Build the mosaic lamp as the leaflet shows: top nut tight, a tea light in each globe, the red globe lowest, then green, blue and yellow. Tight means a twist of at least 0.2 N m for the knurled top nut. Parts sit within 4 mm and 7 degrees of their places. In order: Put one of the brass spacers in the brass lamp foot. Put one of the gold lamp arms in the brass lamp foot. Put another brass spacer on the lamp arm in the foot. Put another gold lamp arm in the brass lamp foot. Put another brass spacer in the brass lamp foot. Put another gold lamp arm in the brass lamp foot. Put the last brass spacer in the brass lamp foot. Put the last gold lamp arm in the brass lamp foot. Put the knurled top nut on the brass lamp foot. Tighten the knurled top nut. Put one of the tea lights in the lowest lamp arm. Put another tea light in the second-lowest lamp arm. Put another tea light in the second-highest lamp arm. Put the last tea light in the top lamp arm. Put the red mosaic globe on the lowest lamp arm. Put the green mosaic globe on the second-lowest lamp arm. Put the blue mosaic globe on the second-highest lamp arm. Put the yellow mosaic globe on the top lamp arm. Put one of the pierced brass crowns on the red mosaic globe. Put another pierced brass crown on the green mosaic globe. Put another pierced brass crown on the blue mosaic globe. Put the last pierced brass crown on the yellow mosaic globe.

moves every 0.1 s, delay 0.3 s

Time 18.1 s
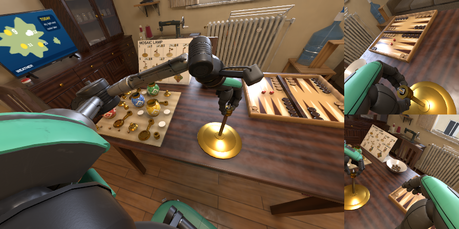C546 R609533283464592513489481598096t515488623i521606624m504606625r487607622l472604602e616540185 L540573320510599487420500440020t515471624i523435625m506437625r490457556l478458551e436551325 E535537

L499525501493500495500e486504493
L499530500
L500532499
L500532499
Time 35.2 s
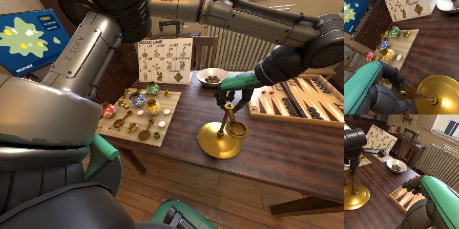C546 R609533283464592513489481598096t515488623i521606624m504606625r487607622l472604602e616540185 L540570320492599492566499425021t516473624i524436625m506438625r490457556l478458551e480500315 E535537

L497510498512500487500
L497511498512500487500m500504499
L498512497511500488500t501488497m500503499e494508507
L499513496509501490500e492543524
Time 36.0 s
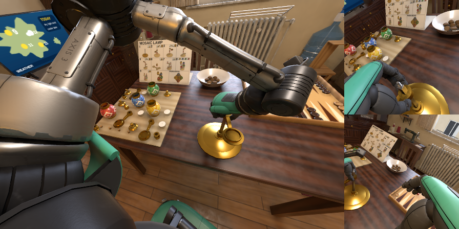C546 R609533283464592514489481598096t515488623i521606624m504606625r487607622l472604602e616541186 L540578319523595520565500424022t516472624i524434626m507437625r490457556l478458551e473505321 E535537

L500532500e501533502
L499532500e501530500
L499527500e500524499
L499522500e500519499
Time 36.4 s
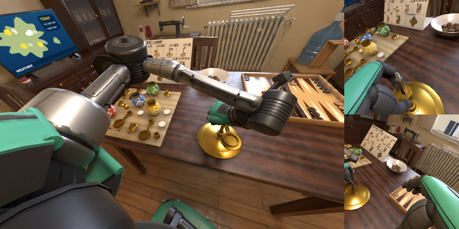C546 R609533283464592513489481598096t515488623i521606624m504606625r487607622l472604602e616540185 L540586319530592525566499425022t515473624i523435625m507437624r490457556l478458551e471529328 E535537

L499517500i499507498m499504499e500514499
L500512500e500510499
L500506500
hold
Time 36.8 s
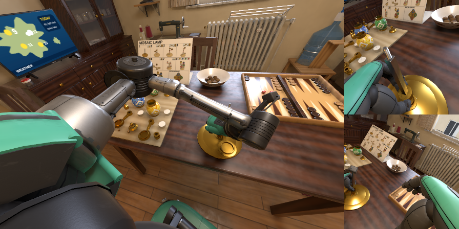C546 R609533283464592513489481598096t515488623i521606624m504606625r487607622l472604602e616540185 L540598319530592526566500425022t515473624i523435625m507437624r490457556l478458551e471540327 E535537

hold
hold
L499501500t501494499i500504499m500502500
Lt501500500i500500501m500501500
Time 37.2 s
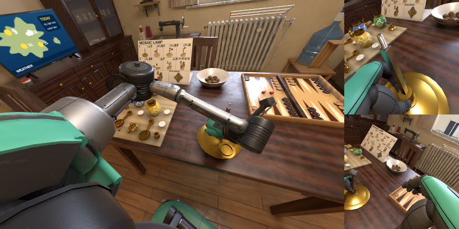C546 R609533283464592513489481598096t515488623i521606624m504606625r487607622l472604602e616540185 L540601319530592526566500425022t515473624i523435625m506437624r490457556l478458551e471542327 E535537

Lt500501500i500499500m500499500
L500501500t500501500i499498500m500498500
Lt499502500m500497500
Lt499502500i500497500m500497500
Lt500507500i500493500m500492500r500501504l501502502
Lt500505500m500492501l501503503
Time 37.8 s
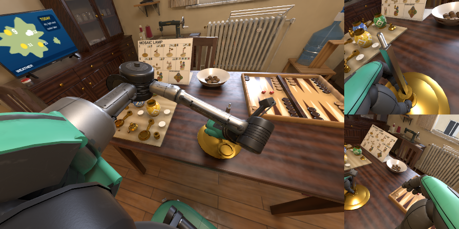C546 R609533283464592513489481598096t515488623i521606624m504606625r487607622l472604602e616540185 L540602319530592526566500425026t515475624i523433626m506436625r490457556l478458551e471542327 E535537

Lt500503500i500496500r500503504l500501505
Lr500501505l500500504
Lr500501505l500500502
Lr500500504l500500502
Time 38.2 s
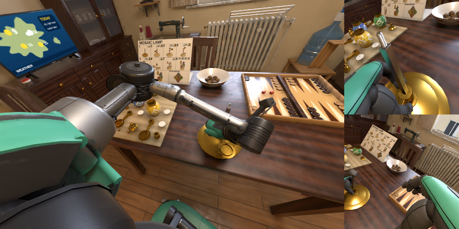C546 R609533283464592513489481598096t515488623i521606624m504606625r487607622l472604602e616540185 L540602319530592526566500425039t515481624i523427626m506427625r490458559l479461554e471542327 E535537

L499496499m500499500
L497490497l501500502
L494482495r500500501
L491474494500501501500e494485503
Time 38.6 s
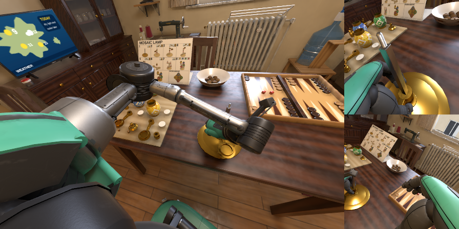C546 R609533283464592513489481598096t515488623i521606624m504606625r487607622l472604602e616540185 L540602319530592526566500425040t515481624i523426626m506426626r490460565l478461557e471542327 E535537

L488466493499503502500l500500501e492471503
L485458493498505503500e486462503
L484458496496508505500e481459501
L484466501494512508500e476460499
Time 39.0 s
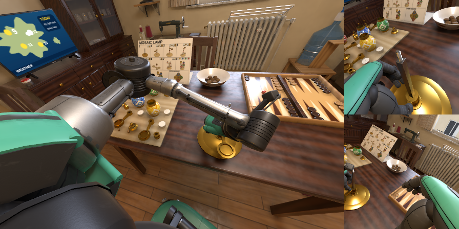C546 R609533283464592513489481598096t515488623i521606624m504606625r487607622l472604602e616540185 L537593317530592525565500424041t515481624i523426626m506426626r490460566l479461559e469539328 E535537

L487477507494514510500e475463497
L491488511494514510500e479473496
L494497513495514510500e483480497
L496504514495514510500e487489497
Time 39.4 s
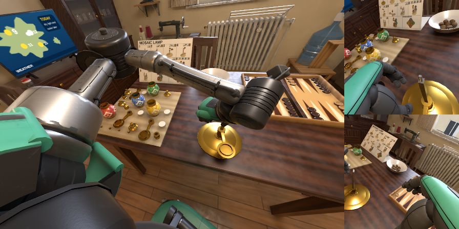C546 R609533283464592513489481598096t515488623i521606624m504606625r487607622l472604602e616540185 L530577317523596514551500414041t515481625i523426626m506426626r490460566l479461560e459519328 E535537

L498508516496514510500e491496499
L499514516497513510500
L500515514498511508500
L500515510499509506500
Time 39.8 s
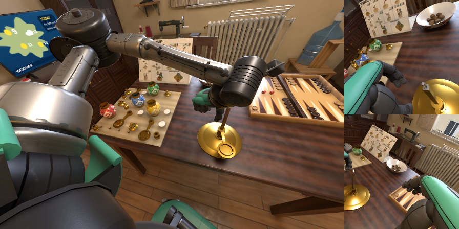C546 R609533283464592513489481598096t515488623i521606624m504606625r487607622l472604602e616540185 L527577321512599504535500406041t515481624i523426626m506426626r490460566l479461560e454513327 E535537

L500510506500506504500
L500505503
L500501501500500500500
hold
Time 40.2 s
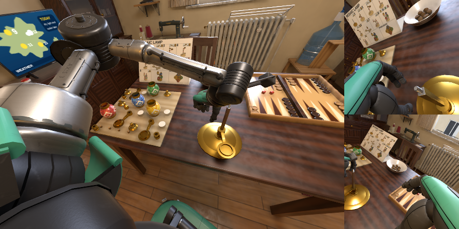C546 R609533283464592513489481598096t515488623i521606624m504606625r487607622l472604602e616540185 L527583326501600500520500402041t515481624i523426626m506426626r490460566l479461560e453515327 E535537

hold
L490497499500496500500
L479496499500492500500
L468500499500488500500
L460506499500485500500e473504499
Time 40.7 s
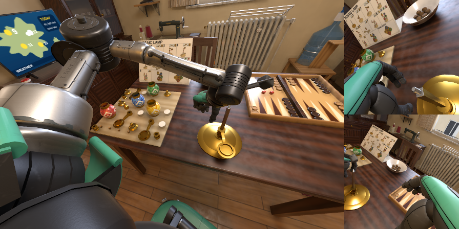C546 R609533283464592513489481598096t515488623i521606624m504606625r487607622l472604602e616540185 L527584327500600500520500402041t515481625i523426626m506426626r490460566l479461560e452516327 E535537

L455511499500483500500e472507497
L454513499500482500500e470510496
L453514499500481501500e468511495
L451516499499481501500e466514492
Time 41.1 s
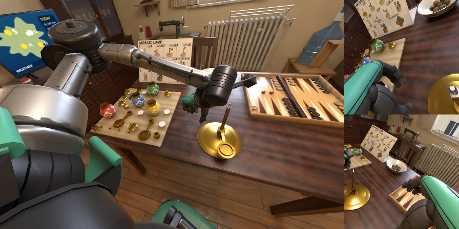C546 R609533283464592513489481598096t515488623i521606624m504606625r487607622l472604602e616540185 L515584327501600500535500406041t515481625i523426626m506426626r490460566l479461560e444517327 E535537

L451518499499482501500e464515489
L452519500500482500500
L455519500500482500500
L459521498500484501500
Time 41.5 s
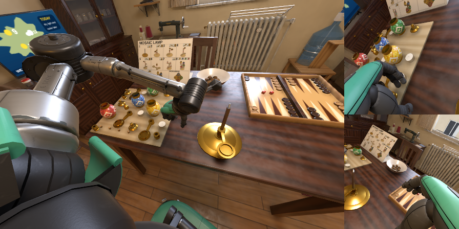C546 R609533283464592513489481598096t515488623i521606624m504606625r487607622l472604602e616540185 L492592326501600500562500421041t515481624i523426626m506426626r490460566l479461560e425524324 E535537

L470519499500488501500
L480516500500493501500
L490509500500496501500
hold
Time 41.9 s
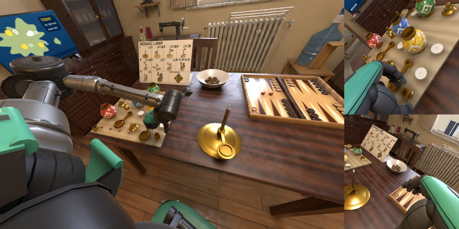C546 R609534283464592513489481598096t515488623i521606624m504606625r487607622l472604602e616541185 L476600327501600500577499437041t515481624i523426626m506425626r490460566l479461560e415530319 E535537

L501500500500500500500
hold
L500501500
L499508500
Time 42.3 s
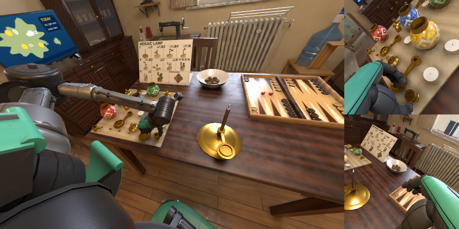C546 R609534283464592513489481598096t515488623i521606624m504606625r487607622l472604602e616541185 L471604327500600500582500443041t515481625i523426626m506425626r490460566l479461560e411532316 E535537

L499516500
L500519500
L500516500
L500509500
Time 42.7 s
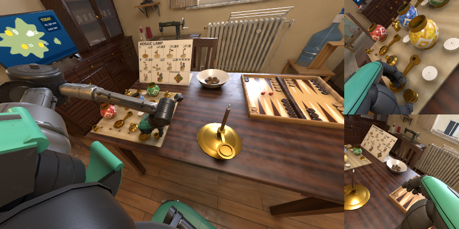C546 R609534283464592513489481598096t515488623i521606624m504606625r487607622l472604602e616541185 L471607327500600500582500442041t515481625i523426626m506425626r490460566l479461560e411533317 E535537

L500503500
hold
hold
Lt500497500i501504500m500504500
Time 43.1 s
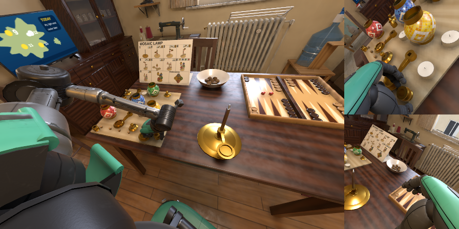C546 R609534283464592513489481598096t515488623i521606624m504606625r487607622l472604602e616541185 L471613327500600500582500442041t515481625i523426626m506425626r490460566l479461560e413534318 E535537

Lt500494500i501506500m500506500
Li500506500m500506500
Lt500495500i500506500m500506500
Lt500496500i500506500m500506500
Lt500495500i500506500m500506500
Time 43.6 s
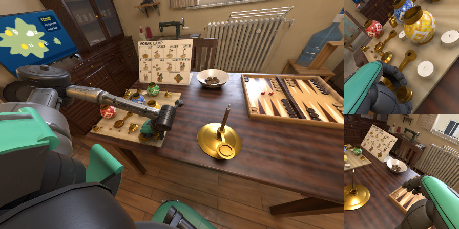C546 R609534283464592513489481598096t515488623i521606624m504606625r487607622l472604602e616541185 L471613327500600500582500442032t515477625i524431626m506430626r490460566l479461560e413534318 E535537

Lt500495500i500507500m500506500
Lt500497499i499503499m500502499
Lt501491498i499504498m500503498r500500498l500500499
Lt501486496i499505497m500505497r500500497l501500497
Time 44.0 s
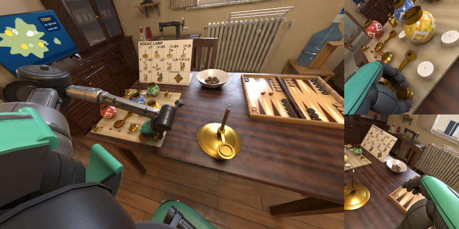C546 R609534283464592513489481598096t515488623i521606624m504606625r487607622l472604602e616541185 L471613327500600500582500442022t515474625i524437626m506436626r490460566l479461560e413534318 E535537

Lt501485496i499506498r500500497
L499499500i499508498m500506497r500500497l501500497
L499497500r500500497
L499494500m500507498r500500497l500500498
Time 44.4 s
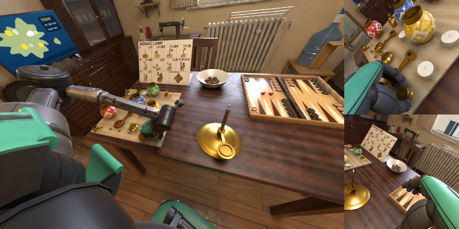C546 R609534283464592513489481598096t515488623i521606624m504606625r487607622l472604602e616541185 L471613327500600500582500442020t515473624i524437625m506437625r490460564l479461558e413534318 E535537

L500490499r500500497l500500498
L500485499
L500482500r500499497l500499498
L500483500
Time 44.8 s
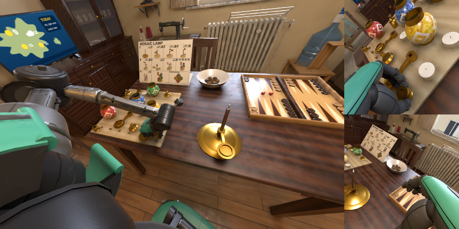C546 R609534283464592513489481598096t515488623i521606624m504606625r487607622l472604602e616541185 L470611327500600500582500442020t515472624i524437626m506437625r491460560l479461555e413534318 E535537

L499486500
L499492500t502486496r499499499l500499499
hold
L500499500
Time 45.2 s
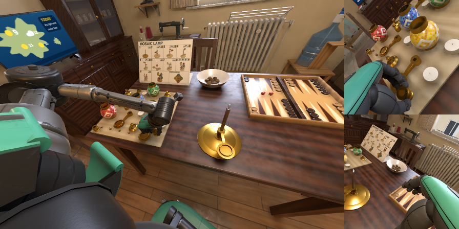C546 R609534283464592513489481598096t515488623i521606624m504606625r487607622l472604602e616541185 L470604327500600500582500442020t515472624i524437626m506437626r491459557l479460552e411533316 E535537

Lr500498499l500499499
L501498500500501500500
L507491499500504500500
L514483498500507500500
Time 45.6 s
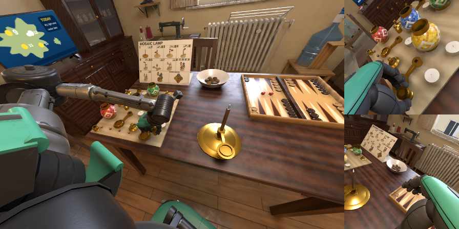C546 R609534283464592513489481598096t515488623i521606624m504606625r487607622l472604602e616541185 L470603327500600500582500442020t515472624i524437626m506438626r490459557l478459552e410533316 E535537

L522478497500512500500
L529475497500516500500
L532473498500518500500e521482512
Re501502501 L533473498500518500500e522481510
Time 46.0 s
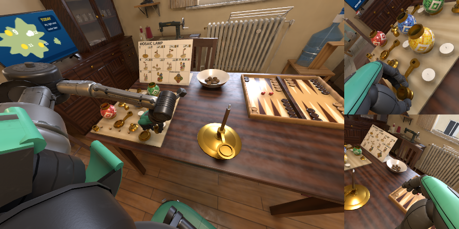C546 R609534283464592513489481598096t515488623i521606624m504606625r487607622l472604602e616541185 L474598326500600500577500436020t515472624i524437626m506438626r490457556l478458551e411532317 E535537

L533475498500518500500
L534475497500518499500
L533477496500519499500
L534476497500519500500
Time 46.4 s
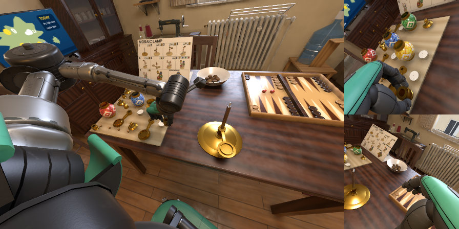C546 R609533283464592513489482598096t515488623i521606624m504606625r487607622l472604602e616540185 L487585325500600500558500419020t515472624i524437626m506438626r490457556l478458551e419524320 E535537

L534477498500519500500
L534478498500518499500e518483501
L533478497500518499500e515485501
L533477496500519500500e516488501
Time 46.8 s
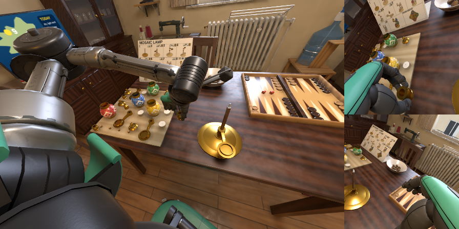C546 R609533283464592513489481598096t515488623i521606624m504606625r487607622l472604602e616540185 L502576323500600500534500406020t515472624i525437626m506438626r490457556l478458551e429518324 E535537

L533478497500519500500e515490501
L533480498500518499500e515491500
L533480497500518499500e513491500
L533481496500519499500e514491499
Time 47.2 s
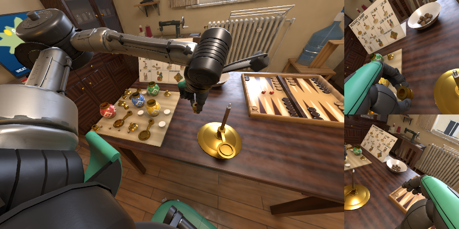C546 R609533283464592513489481598096t515488623i521606624m504606625r487607622l472604602e616540185 L516567322500600500506500400020t515472624i525437626m506438626r490457556l478458551e436512324 E535537

L533481496500518499500e513493500
L531484497500517499500e515496500
L526491498500515499500e512500501
L519497499500511499500e508501501
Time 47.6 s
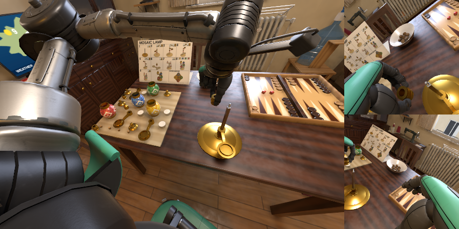C546 R609533283464592513489481598096t515488623i521606624m504606625r487607622l472604602e616540185 L531558321500600500479500402020t515472624i525437626m506438626r490457556l478458551e443508324 E535537

L510504500500506499500e504502501
L503508500
L500509500
L499508500
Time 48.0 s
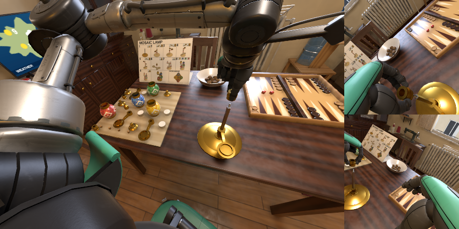C546 R609533283464592513489481598096t515488623i521606624m504606625r487607622l472604602e616540185 L541555320500600500461500408020t515472624i525437626m506438626r490457556l478458551e448507324 E535537

hold
hold
hold
L500502499501500501500
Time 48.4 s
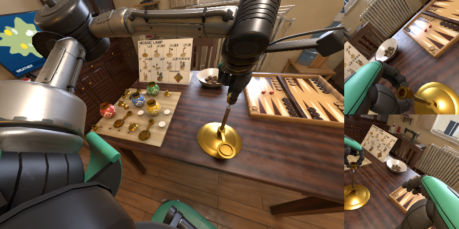C546 R609533283464592513489481598096t515488623i521606624m504606625r487607622l472604602e616540185 L541559320501600500460500408020t515472624i525437626m506438626r490457556l478458551e449508325 E535537

L500505499502500501500
L500509499
L499511499
L499512500
L499513500
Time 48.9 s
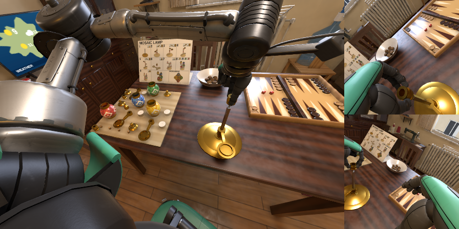C546 R609533283464592513489481598096t515488623i521606624m504606625r487607622l472604602e616540185 L541560320500600501460501408020t515472624i525437626m506438626r490457556l478458551e450509325 E535537

L500516500499500499500
L500519500498500496500
L498519501496500490500e483512502
L497516501494500485500
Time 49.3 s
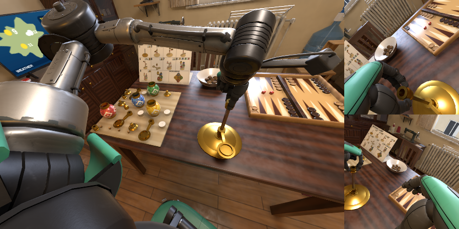C546 R609533283464592513489481598096t515488623i521606624m504606625r487607622l472604602e616540185 L541565320500600501461501408020t515472624i525437626m506438626r490457556l478458551e450511326 E535537

L496514500492501483500
L496515500492501483500
L497518501493500484500t501491498i498507498m500504498
L498523501494500487500t501489498i498508498m500505498
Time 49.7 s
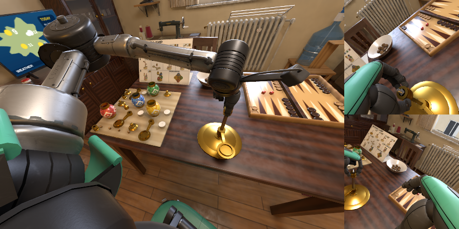C546 R609533283464592513489481598096t515488623i521606624m504606625r487607622l472604602e616540185 L541573320513599496461501408020t515472624i525437626m506438626r490457556l478458551e444516327 E535537

L499528500496500493500t501491498i498507498
L500531499t501490498i499507498m500504499
L500530499500500499500t501489498e504510502
L500525499t502488497i499508498m500505498
